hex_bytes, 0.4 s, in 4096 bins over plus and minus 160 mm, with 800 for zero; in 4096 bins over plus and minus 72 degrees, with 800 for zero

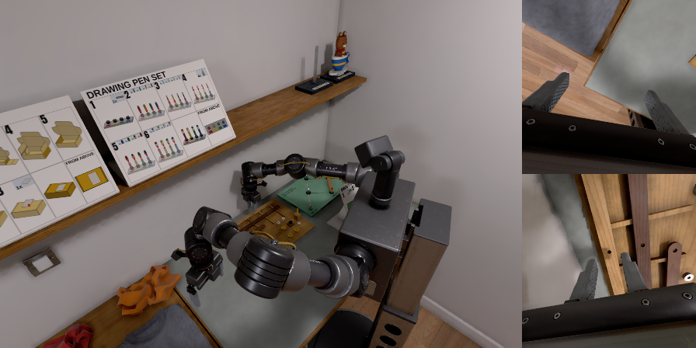R -94 1129 1218, 0 100 0, 68 0 -74, 35. L -197 840 545, 0 100 0, 49 0 87, 110. Base. Camera 1201, -2 59 80, 100 4 0

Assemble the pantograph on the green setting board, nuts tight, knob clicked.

7F880482E800800800AEB800800800800800800000800800800
